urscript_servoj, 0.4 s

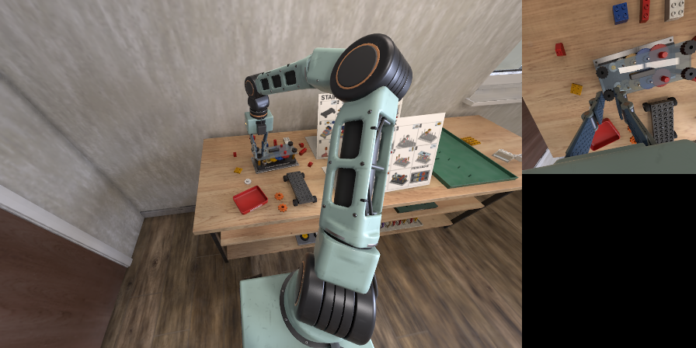R joints 26 41 48 87 -33 66 -158, 573 52 103, 1 0 -100, 11 -99 0, 23. Torso joints 230. Base. Head -8 48. Camera -1 124 605, 66 -9 -74, -14 -99 0
servoj([0.4512, 0.7222, 0.8357, 1.5251, -0.5738, 1.1459, -2.7517])
rq_move(212)
set_torso([0.230])
set_base([0.000, 0.000, 0.0000])
set_head([-0.1385, 0.8364])

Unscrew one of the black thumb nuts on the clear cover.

servoj([0.4510, 0.7216, 0.8367, 1.5215, -0.5726, 1.1503, -2.7530])
rq_move(184)
set_head([-0.1357, 0.8341])
